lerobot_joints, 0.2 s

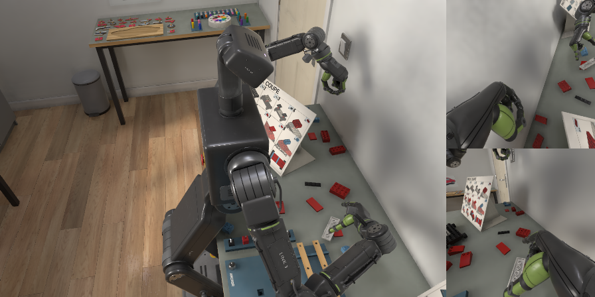R joints 13 40 -21 106 91 -73 -13, 357 -124 97, -44 46 -77, 66 75 8, 72, tips 15 -12 123, 15 105 124, 7 43 74, -10 40 66, -21 39 59. L joints 63 66 -37 113 89 -82 2, 445 269 324, 0 -1 -100, -77 64 -1, 0, tips 17 -42 106, 19 -51 108, 7 -45 63, -10 -42 57, -21 -42 52. Torso joints 467. Base. Camera -71 -759 1061, 6 73 -68, 99 -13 -5
{"right_j1.pos": 13.4, "right_j2.pos": 40.0, "right_j3.pos": -21.0, "right_j4.pos": 105.6, "right_j5.pos": 91.2, "right_j6.pos": -73.2, "right_j7.pos": -12.7, "right_grip.pos": 75, "right_thumb_x.pos": 14.8, "right_thumb_y.pos": -12.1, "right_thumb_z.pos": 123.0, "right_index_x.pos": 15.2, "right_index_y.pos": 105.5, "right_index_z.pos": 123.8, "right_middle_x.pos": 6.5, "right_middle_y.pos": 43.4, "right_middle_z.pos": 74.1, "right_ring_x.pos": -9.8, "right_ring_y.pos": 40.0, "right_ring_z.pos": 66.0, "right_little_x.pos": -21.4, "right_little_y.pos": 38.8, "right_little_z.pos": 59.3, "left_j1.pos": 62.5, "left_j2.pos": 66.2, "left_j3.pos": -36.7, "left_j4.pos": 113.4, "left_j5.pos": 89.4, "left_j6.pos": -82.3, "left_j7.pos": 2.0, "left_grip.pos": 0, "left_thumb_x.pos": 17.3, "left_thumb_y.pos": -42.0, "left_thumb_z.pos": 106.4, "left_index_x.pos": 19.5, "left_index_y.pos": -50.9, "left_index_z.pos": 107.6, "left_middle_x.pos": 6.8, "left_middle_y.pos": -44.6, "left_middle_z.pos": 63.3, "left_ring_x.pos": -9.7, "left_ring_y.pos": -42.3, "left_ring_z.pos": 57.0, "left_little_x.pos": -21.5, "left_little_y.pos": -41.5, "left_little_z.pos": 51.5, "t1.pos": 466.8, "forward.pos": 0.0, "left.pos": 0.0, "turn_left.pos": 0.0}

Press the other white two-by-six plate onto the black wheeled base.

{"right_j1.pos": 11.5, "right_j2.pos": 37.7, "right_j3.pos": -22.7, "right_j4.pos": 101.8, "right_j5.pos": 90.4, "right_j6.pos": -71.6, "right_j7.pos": -17.4, "right_grip.pos": 74, "right_thumb_x.pos": 14.8, "right_thumb_y.pos": -12.2, "right_thumb_z.pos": 122.9, "right_index_x.pos": 15.3, "right_index_y.pos": 105.7, "right_index_z.pos": 123.8, "right_middle_x.pos": 6.5, "right_middle_y.pos": 43.4, "right_middle_z.pos": 73.8, "right_ring_x.pos": -9.8, "right_ring_y.pos": 39.9, "right_ring_z.pos": 65.9, "right_little_x.pos": -21.2, "right_little_y.pos": 38.8, "right_little_z.pos": 59.3, "left_j1.pos": 62.5, "left_j2.pos": 66.2, "left_j3.pos": -36.7, "left_j4.pos": 113.4, "left_j5.pos": 89.4, "left_j6.pos": -82.3, "left_j7.pos": 2.0, "left_grip.pos": 0, "left_thumb_x.pos": 21.2, "left_thumb_y.pos": -62.0, "left_thumb_z.pos": 91.4, "left_index_x.pos": 23.4, "left_index_y.pos": -32.0, "left_index_z.pos": 92.6, "left_middle_x.pos": 6.8, "left_middle_y.pos": -44.6, "left_middle_z.pos": 63.2, "left_ring_x.pos": -9.8, "left_ring_y.pos": -42.3, "left_ring_z.pos": 57.0, "left_little_x.pos": -21.9, "left_little_y.pos": -41.5, "left_little_z.pos": 51.9, "t1.pos": 466.8, "forward.pos": 0.1, "left.pos": 0.0, "turn_left.pos": 0.0}
